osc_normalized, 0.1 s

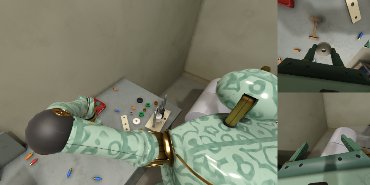R 520 -341 1008, 92 -20 -34, -21 -98 2, 110. L 289 495 939, -1 2 -100, -60 -80 -1, 48. Base. Camera -115 312 1594, 72 -8 -69, -11 -99 1

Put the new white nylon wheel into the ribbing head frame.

[0.000, 0.000, 0.000, 0.000, 0.000, 0.000, -1.00, 0.057, -0.159, 0.050, 0.000, 0.000, 0.000, 0.31, 0.000, 0.000, 0.000]
